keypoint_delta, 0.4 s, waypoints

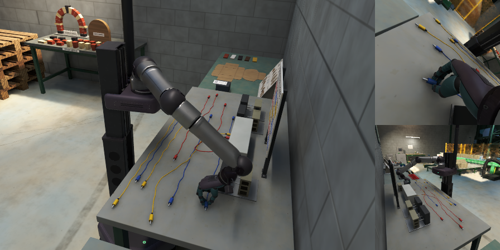R 120 840 812, -1 100 0, -96 0 28, 7, tips 14 34 124, 25 56 126, 6 56 125, -10 40 63, -21 39 57. Base. Camera 855, 3 51 86, 100 -5 0

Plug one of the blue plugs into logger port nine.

R500479500492499503507499499t503520493i498489496m500492496r500500495l501501497 B500500500
